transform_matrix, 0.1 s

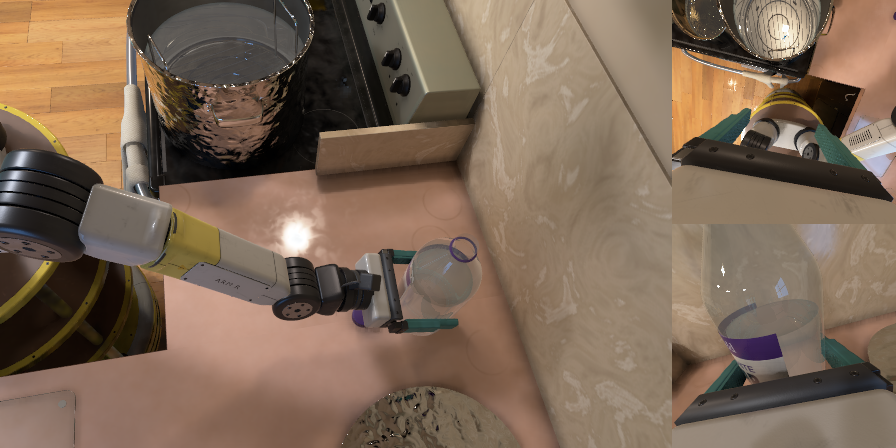R 924 -352 87, 96 -7 -26, -7 -100 0, 104. L 347 79 463, 0 0 -100, 0 -100 0, 110. Camera 607 -600 883, 18 44 -88, 98 -19 10
right matrix: 0.259 -0.070 0.963 0.924 -0.017 -0.998 -0.068 -0.352 0.966 0.001 -0.260 0.087; gripper: 0.104
left matrix: 1.000 0.000 -0.002 0.347 0.000 -1.000 0.001 0.079 -0.002 -0.001 -1.000 0.463; gripper: 0.110

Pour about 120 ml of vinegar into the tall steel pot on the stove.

right matrix: 0.259 -0.071 0.963 0.923 -0.017 -0.997 -0.069 -0.352 0.966 0.001 -0.260 0.100; gripper: 0.093
left matrix: 1.000 0.000 -0.001 0.347 0.000 -1.000 0.000 0.078 -0.001 0.000 -1.000 0.463
